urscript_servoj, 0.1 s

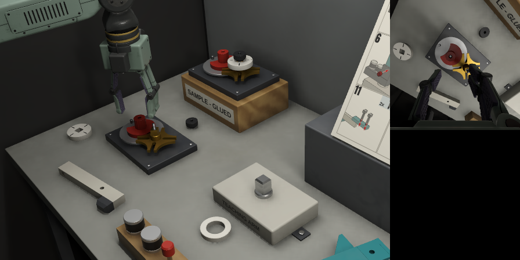R joints -65 102 83 102 77 94 -59, 708 104 107, 0 0 -100, 35 -94 0, 59. Torso joints 619. Base. Camera 12 -597 664, 66 52 -54, 57 -82 -10
servoj([-1.1303, 1.7835, 1.4442, 1.7860, 1.3365, 1.6444, -1.0376])
rq_move(129)
set_torso([0.619])
set_base([0.000, 0.000, 0.0000])

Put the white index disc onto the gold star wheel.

servoj([-1.1939, 1.7688, 1.4377, 1.7735, 1.3504, 1.6560, -0.8683])
rq_move(94)
